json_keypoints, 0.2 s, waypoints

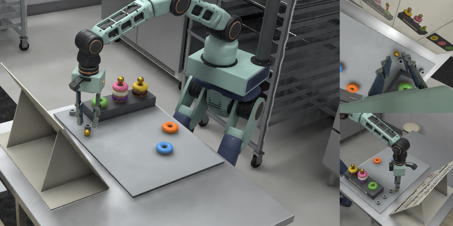R 677 -116 75, -1 0 -100, 43 -90 0, 38. Base. Camera 1871 941 1098, -72 -45 -52, -57 81 9
{"arm": {"points": [677.6, -116.1, 194.7, 664.5, -90.0, 74.7, 689.2, -142.6, 74.6]}, "base": [0.0, 0.0, 0.000]}

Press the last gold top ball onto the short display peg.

{"arm": {"points": [676.6, -117.1, 170.8, 664.3, -91.1, 50.7, 688.9, -143.6, 50.9]}}
